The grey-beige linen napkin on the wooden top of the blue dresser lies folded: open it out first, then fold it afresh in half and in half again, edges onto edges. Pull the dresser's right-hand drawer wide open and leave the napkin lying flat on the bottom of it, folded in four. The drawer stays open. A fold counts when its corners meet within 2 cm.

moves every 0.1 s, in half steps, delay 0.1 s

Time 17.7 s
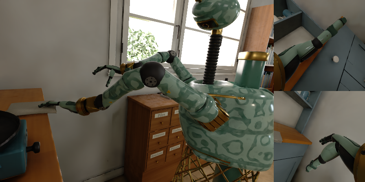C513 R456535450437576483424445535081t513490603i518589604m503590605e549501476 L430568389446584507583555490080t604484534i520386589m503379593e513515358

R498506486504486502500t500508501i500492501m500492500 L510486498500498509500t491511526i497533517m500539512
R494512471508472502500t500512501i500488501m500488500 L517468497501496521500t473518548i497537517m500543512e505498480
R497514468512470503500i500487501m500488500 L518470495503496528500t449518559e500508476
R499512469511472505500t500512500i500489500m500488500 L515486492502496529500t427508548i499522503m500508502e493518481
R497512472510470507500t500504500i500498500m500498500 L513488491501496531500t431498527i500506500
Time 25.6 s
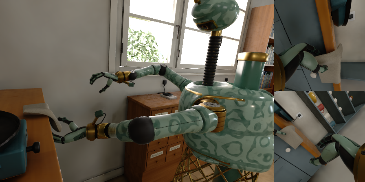C513 R454544438437571467437429468050t512508605i518570606m503571605e542521490 L432568379411466531545447572033t513485605i518438605m503439606e509550344

Lt499496500i500505500m500506500
Lt500496500i500505500m500506500
Lt500495500i500505500m500506500
Lt500495500i500505500m500506500
Lt500495500i500505500m500506500
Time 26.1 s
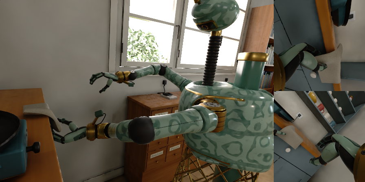C513 R454544438437571467437429468050t512508605i518570606m503571605e542521490 L432568379411466531545447572020t513479605i518446605m503448606e509550344

Lt500495500i500505500m500506500
Lt500495500i500505500m500506500
Lt500495500i500505500m500506499
Lt500494500i500506500m500506499
Lt500494500i500506500m500506500
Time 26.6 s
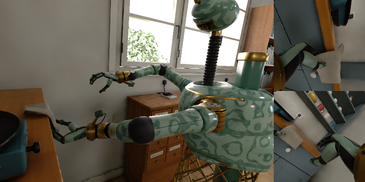C513 R454544438437571467437429468050t512508605i518570606m503571605e542521490 L432568379411466531545447572006t513473605i518453606m503456606e509550344

Lt500493500i500506499m500505500
Lt500491499i500507498
Lt500489497m501504498
Lt501481494i499510496m501507496
Lt502474490i498515494m501509495
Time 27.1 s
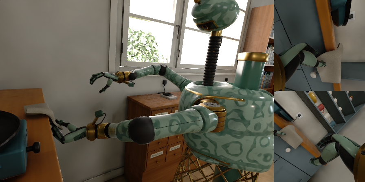C513 R454544438437571467437429468050t512508605i518570606m503571605e542521490 L432568379411466531546447572001t513472606i518458606m503460607e509550344

Lt502473489i497515493
hold
hold
Lm502509495
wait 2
L508492502512504493500
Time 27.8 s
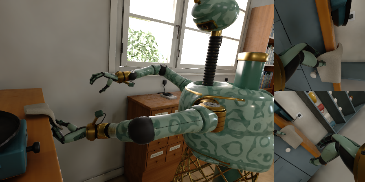C513 R454544438437571467437429468050t512508605i518570606m503571605e542521490 L432568379411466531545447572000t513472606i520459605m502460606e509550344

L516488503526508486500
L520486505530508483500
L518486504530508483500
L517486506530508483500
L517486506530508483500
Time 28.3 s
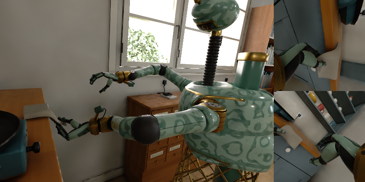C513 R454544438437570467437429468050t512508605i518570606m503571605e542521490 L435566380409470530541428555000t513472606i520458605m502460606e511546339

L518486504530508483500
L520486505529508485500
L520484505529508485500
L519480502530508483500
L520480500530508483500
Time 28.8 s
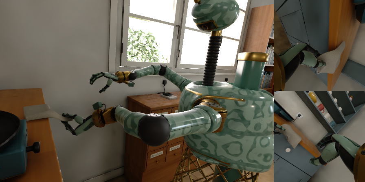C513 R454544438437571467437429468050t512508605i518570606m503571605e542521490 L440562381407477529531410529000t513472606i520458605m502460606e515543332

L522480501529508485500
L522480501529508485500
L520480500530508483500
L520482500528508482500
L519482502526508486500
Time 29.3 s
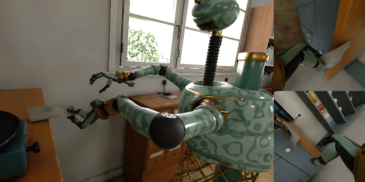C513 R454544438437571467437429468050t512508605i518570606m503571605e542521490 L445557381406484530517401499000t512472606i520459605m502460606e520540326

L512488503517504492500
L505496503506502496500
hold
hold
hold
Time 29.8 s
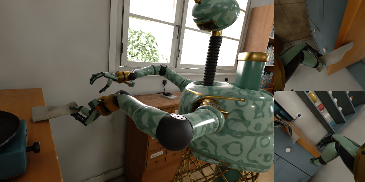C513 R454544438437571467437429468050t512508605i518570606m503571605e542521490 L447555381406487532509402485000t512472606i520459605m502460607e523539323

hold
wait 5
R502502496497500501500
R499506473489500506500
R494510451478502510500
R492512441471504511500
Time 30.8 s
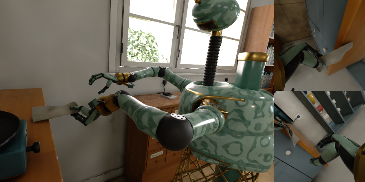C513 R453545434435567463439426472050t512508605i518570606m503571605e540524490 L447555381406487532509402485000t512472606i520459605m502460607e523539323

R493512439470504512500
R495512440470502512500
R495512440470502512500 L504498502
R494512442469504514500
R494512442472502513500
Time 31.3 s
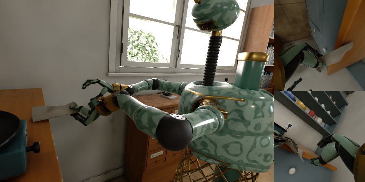C513 R450548416427547450447415497050t512508605i518570606m503571605e531542483 L447555381406487532509402485000t512472606i520459605m502460607e523539323

R495508449483500508500
R495504458
R497504463
R497504468
R500502480
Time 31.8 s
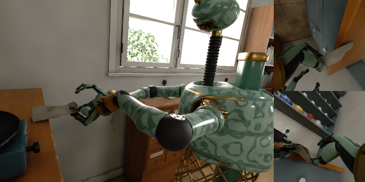C513 R447550403425538446451413507050t512508605i518570606m503571605e526552470 L447555381406487532509402485000t512472606i520459605m502460607e523539323

hold
hold
hold
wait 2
R504496502
hold
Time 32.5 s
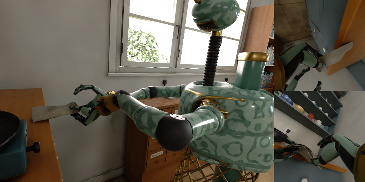C513 R447550401425538446451413507050t512508605i518570606m503571605e526552467 L447555381406487532509402485000t512472606i520459605m502460607e523539323

hold
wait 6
R494506495
R484512488
R481514484
R481514484498502499500
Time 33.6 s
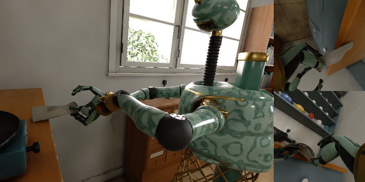C513 R445551400425538445451413506050t512508605i518570606m503571605e525553464 L447555381406487532509402485000t512472606i520459605m502460607e523539323

R482510487
R484506488499500502500
R484504488
R487504490500500500500
R496502494
